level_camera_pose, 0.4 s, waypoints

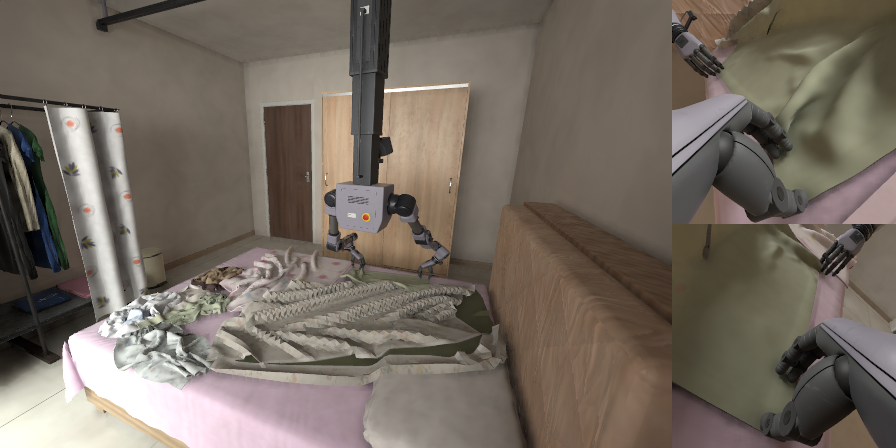R 657 884 1877, 0 100 0, -94 0 33, 44, tips 16 18 125, 23 77 125, 5 77 125, -13 77 121, -34 77 109. L 173 883 2042, 0 100 1, -84 0 54, 44, tips 15 -17 125, 23 -76 125, 5 -77 125, -13 -77 121, -34 -77 109. Base. Camera 1380, 0 25 97, 100 -1 0
R664721719500600500406500533044t500500500i500500500m500500500r500500500l500500500 L543721760500600501416500554044t500500500i500500500m500500500r500500500l500500500 B500500500

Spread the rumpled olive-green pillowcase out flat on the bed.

R664721719499600501406499533022t499506500i500493500m500493500r500493500l502492500 L543721760500600501416500554029t500492500i500508500m500508501r500507500l502509500
